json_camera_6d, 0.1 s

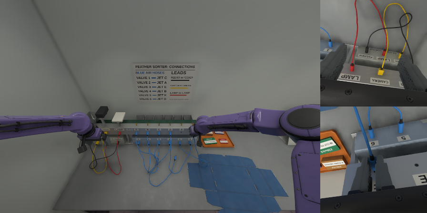R 231 197 742, 0 50 87, -100 0 0, 13. L -341 204 599, 0 67 74, -100 0 0, 94. Base. Head 0 38. Camera 787, 0 -79 -62
{"right": {"position": [0.231, 0.197, 0.742], "rotation": [0.001, 0.868, -0.497, -1.000, 0.001, 0.001], "gripper": 0.013}, "left": {"position": [-0.341, 0.204, 0.599], "rotation": [0.001, 0.741, -0.671, -1.000, 0.000, -0.001], "gripper": 0.094}, "base": [0.000, 0.000, 0.000], "head": [0.000, 0.665]}

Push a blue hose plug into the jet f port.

{"right": {"position": [0.231, 0.195, 0.744], "rotation": [0.001, 0.868, -0.497, -1.000, 0.001, 0.001], "gripper": 0.000}, "left": {"position": [-0.340, 0.204, 0.599], "rotation": [0.001, 0.742, -0.671, -1.000, 0.000, -0.001], "gripper": 0.094}, "base": [0.000, 0.000, 0.000], "head": [-0.001, 0.664]}
